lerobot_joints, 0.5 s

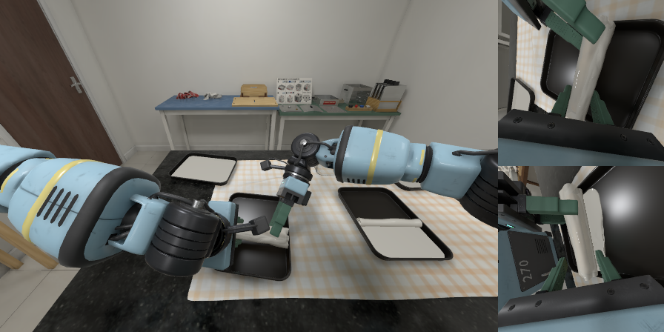R joints 126 27 -106 82 -33 84 -30, 453 -61 51, -61 42 -67, 71 -7 -70, 54. L joints 133 28 -105 132 55 -71 15, 451 29 41, 56 -26 -79, -80 8 -59, 36. Torso joints 381. Base. Head 0 35. Camera 212 0 401, 82 0 -57, 0 -100 0
{"right_j1.pos": 126.5, "right_j2.pos": 26.6, "right_j3.pos": -105.8, "right_j4.pos": 82.0, "right_j5.pos": -32.9, "right_j6.pos": 83.9, "right_j7.pos": -29.8, "right_grip.pos": 49, "left_j1.pos": 133.2, "left_j2.pos": 27.5, "left_j3.pos": -105.2, "left_j4.pos": 132.1, "left_j5.pos": 54.6, "left_j6.pos": -70.6, "left_j7.pos": 14.9, "left_grip.pos": 32, "t1.pos": 381.3, "forward.pos": 0.0, "left.pos": 0.0, "turn_left.pos": 0.0, "pan.pos": 0.1, "tilt.pos": 35.1}

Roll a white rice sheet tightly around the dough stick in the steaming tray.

{"right_j1.pos": 132.5, "right_j2.pos": 30.5, "right_j3.pos": -106.2, "right_j4.pos": 92.5, "right_j5.pos": -43.2, "right_j6.pos": 74.9, "right_j7.pos": -27.7, "right_grip.pos": 49, "left_j1.pos": 133.4, "left_j2.pos": 28.0, "left_j3.pos": -102.0, "left_j4.pos": 123.4, "left_j5.pos": 74.9, "left_j6.pos": -66.8, "left_j7.pos": 2.4, "left_grip.pos": 28, "t1.pos": 381.5, "forward.pos": 0.0, "left.pos": -0.2, "turn_left.pos": 0.0, "pan.pos": 0.1, "tilt.pos": 35.1}
